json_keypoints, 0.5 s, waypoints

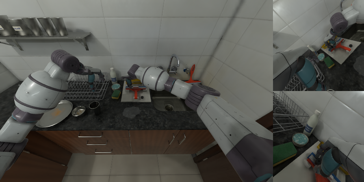R 887 63 75, 0 -2 -100, 96 29 0, 27, tips 20 35 153, 34 82 155, 9 82 154. L 688 271 245, 0 0 -100, -97 26 0, 86, tips 21 -5 153, 30 -111 155, 6 -112 154. Base. Head 0 42. Camera 180 -1 645, 74 0 -67, 0 -100 0
{"right": {"points": [887.2, 65.2, 194.7, 864.9, 56.6, 74.8, 909.6, 70.1, 74.6], "thumb": [20.4, 35.0, 152.8], "index": [34.1, 82.3, 154.7], "middle": [8.9, 82.0, 153.6]}, "left": {"points": [687.7, 270.8, 365.1, 636.6, 285.0, 245.2, 739.0, 257.7, 245.1], "thumb": [20.9, -4.9, 153.1], "index": [30.1, -111.0, 154.8], "middle": [5.8, -111.5, 154.5]}, "base": [0.0, 0.0, 0.000], "head": [-0.002, 0.735]}

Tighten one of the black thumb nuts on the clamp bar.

{"right": {"points": [889.0, 61.3, 194.6, 875.0, 40.8, 74.7, 901.7, 81.4, 74.4], "thumb": [21.2, 34.1, 153.9], "index": [34.1, 81.4, 154.7], "middle": [8.9, 83.2, 154.7]}, "left": {"points": [689.0, 273.6, 365.6, 637.5, 286.8, 245.5, 740.3, 259.3, 245.6], "thumb": [21.0, -4.5, 153.1], "index": [30.0, -111.3, 154.8], "middle": [5.9, -111.8, 154.5]}, "base": [-0.5, 0.1, 0.000]}
